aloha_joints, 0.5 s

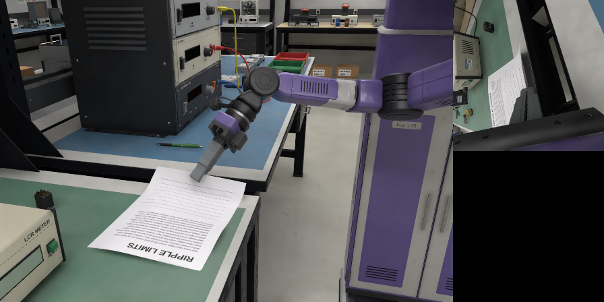R joints 152 62 -79 89 89 -60 26, 282 -630 871, 61 -42 -67, -74 0 -67, 2. Torso joints 361. Camera 1025 -354 1256, -89 -25 -38, -26 96 -1
[2.645, 1.086, -1.374, 1.552, 1.560, -1.048, 0.460, 0.02, 0.361]

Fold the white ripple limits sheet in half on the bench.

[2.648, 1.089, -1.370, 1.556, 1.561, -1.053, 0.464, 0.00, 0.361]
